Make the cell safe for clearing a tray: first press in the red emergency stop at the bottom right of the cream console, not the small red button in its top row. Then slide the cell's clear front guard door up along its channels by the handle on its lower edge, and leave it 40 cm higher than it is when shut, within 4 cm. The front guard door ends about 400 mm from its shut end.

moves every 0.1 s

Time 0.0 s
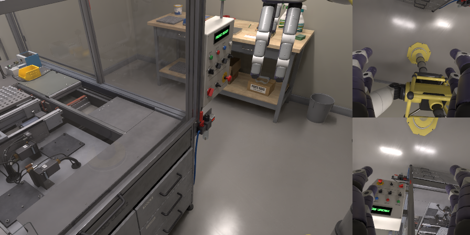C536 R610572522500600500463500407202t529383735i529616735m471616735r471384735e706544562 L570570427500600500537500593202t529617735i529383734m471383734r471617734e597543327

Rt500501500i500499500m500499500r500501500
R500505504501500501500t500512500i500488500m500488500r500512500
R500512509502500502500
R500521516502500504500t500510499i500489499m500489499r500510499
R499528523503500506500t500506499i500490499m500490499r500510499
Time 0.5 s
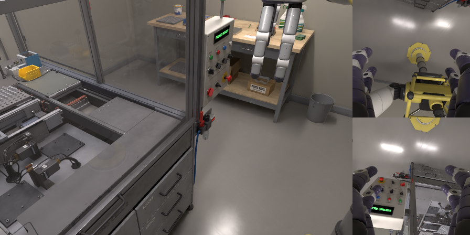C536 R610579527496600504463502407179t529397734i529602735m471602735r471398735e709545566 L570570427500600500537500593202t529617735i529383734m471383734r471617734e597543327

R500536529504499507500t500505500i500489500m500489500r500511500
R500540532505499508500t500506500i500488500m500488500r500512500
R500543534505500509500t500508500i500488500m500488500r500512500
R500543534505500509500t500508500i500488500m500488500r500512500
R499544534505499509500t500508500i500488500m500488500r500512500e529518531
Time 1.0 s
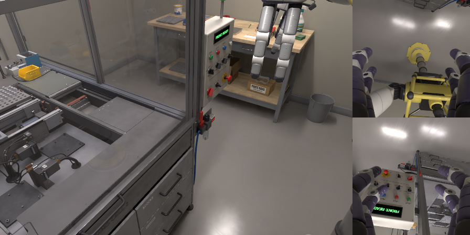C536 R609601545481597514463506407148t529409734i529583734m471583734r471417734e723554584 L570570427500600500537500593202t529617735i529383734m471383734r471617734e597543327

R499543533505499508500t500508500i500488500m500488500r500512500
R500542533505499509500t500509500i500488500m500488500r500512500
R500544534506500509500t500510500i500488500m500488500r500512500
R500544535506500509500t500510500i500488500m500488500r500512500
R499545534505499508500t500510500i500488500m500488500r500512500e525526526
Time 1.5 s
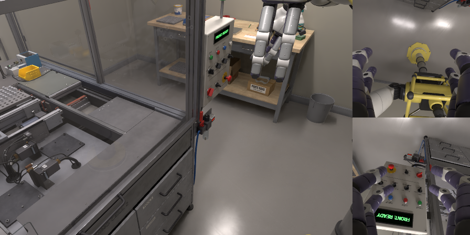C536 R607625564466591524463511408113t529425734i529564734m471564734r471436734e736566599 L570570427500600500537500593202t529617735i529383734m471383734r471617734e597543327

R499544533505499508500t500510500i500488500m500488500r500512500
R500545535506500509500t500511500i500488500m500488500r500512500
R500544535506500509500t500512500i500488500m500488500r500512500
R500544533505499509500t500512500i500488500m500488500r500512500e522531521
R499544533505499509500t500512500i500488500m500488500r500512500e522533520
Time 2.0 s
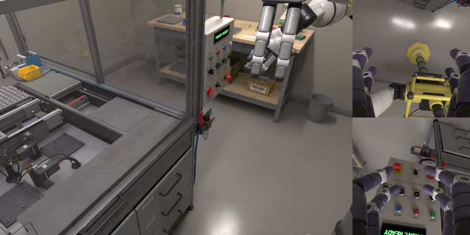C536 R606649583452581533462515409076t529443734i529545734m471545734r471455735e748581612 L570570427500600500537500593202t529617735i529383734m471383734r471617734e597543327

R499545534506499509500t500512500i500488500m500488500r500512500e521536520
R500546535506500508500t500512500i500488500m500488500r500512500e520537519
R500546535506500509500t500512500i500488500m500488500r500512500e520538517
R500542532506500508500t500512500i500488500m500488500r500512500e518544519
R500537528505499508500t500512500i500488500m500488500r500512500e514551518
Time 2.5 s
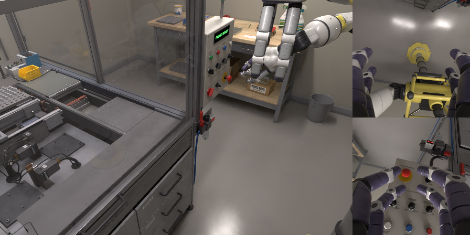C536 R605671601441570540461519410037t529464734i529526735m471526735r471474735e758601622 L570570427500600500537500593202t529617735i529383734m471383734r471617734e597543327

R500531523504500506500t500512500i500488500m500488500r500512500e512549516
R500522518503500505500t500512500i500495500m500495500r500505500e510537510
R500512510502500503500t500512500i500495500m500495500r500505500
R500504504t500503500i500499500m500499500r500502500
Rt500505498i500487496m500487496r500513496
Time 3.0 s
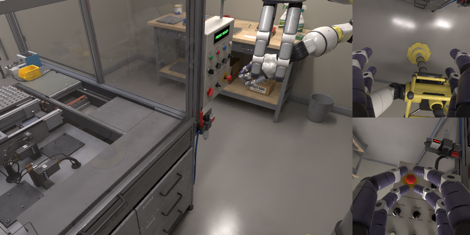C536 R605679607436564542460520410012t529479734i529517735m471517735r471484735e762617626 L570570427500600500537500593202t529617735i529383734m471383734r471617734e597543327

Rt500505500i500499500m500499500r500501500
Rt500508497i500491496m500491496r500509496
Rt500514494i500482491m500481491r500519491
R498504501t500500501i500504501m500504501r500496501
R490517502i500508504
